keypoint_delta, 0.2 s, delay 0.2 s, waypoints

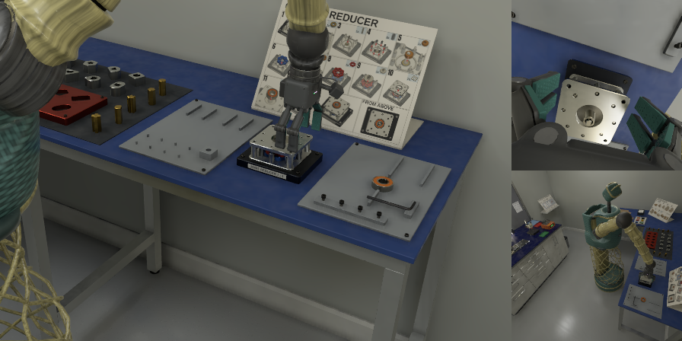R 125 652 1285, 0 100 1, -48 1 -88, 112. Base. Camera 722, 2 50 87, 100 -5 0

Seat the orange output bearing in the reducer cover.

R515470494472500471527500530 B500500500
